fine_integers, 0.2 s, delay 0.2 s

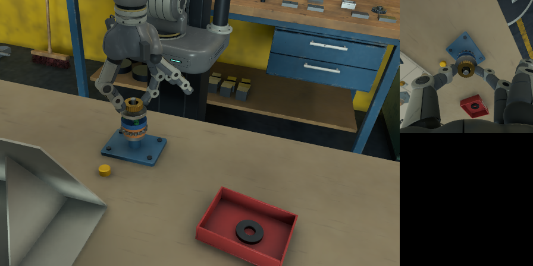R 528 141 137, 0 0 -100, -81 59 0, 36, tips 0 -31 175, 30 118 163, 0 28 177, -30 122 159. Camera 1144 482 565, -77 -23 -59, -34 94 8
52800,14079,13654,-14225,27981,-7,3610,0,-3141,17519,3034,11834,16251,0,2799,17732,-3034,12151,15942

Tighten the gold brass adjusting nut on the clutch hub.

52800,14090,13605,-5661,30882,-3,2029,0,-686,16685,3034,10929,16898,0,-748,16216,-3034,10921,16893
